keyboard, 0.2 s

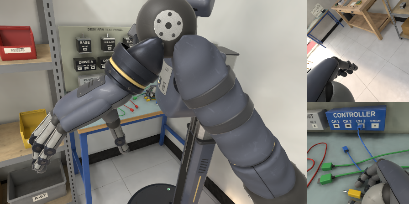R 11 648 1338, -59 74 -32, -48 0 87, 14, tips 15 26 125, 15 67 125, 6 44 75, -10 40 66, -21 39 59. L -87 224 248, 0 100 0, 97 0 22, 96, tips 15 12 123, 21 -106 124, 4 -106 125, -13 -107 122, -28 -104 102. Base. Camera 666, 4 46 89, 100 -9 0

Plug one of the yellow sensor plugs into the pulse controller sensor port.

R> a1 f3
